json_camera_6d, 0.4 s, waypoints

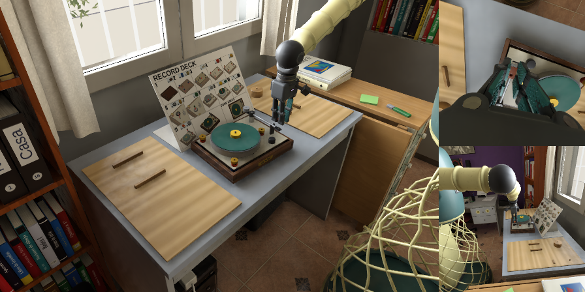R 219 -104 1113, 0 79 62, -74 42 -53, 15. Base. Camera 734, -1 -79 -61
{"arm": {"position": [0.219, -0.104, 1.113], "rotation": [0.674, 0.456, -0.581, -0.739, 0.416, -0.531], "gripper": 0.015}, "base": [0.000, 0.000, 0.000]}

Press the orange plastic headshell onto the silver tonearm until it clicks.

{"arm": {"position": [0.219, -0.089, 1.112], "rotation": [0.635, 0.477, -0.608, -0.773, 0.392, -0.499], "gripper": 0.000}, "base": [0.000, 0.000, 0.000]}
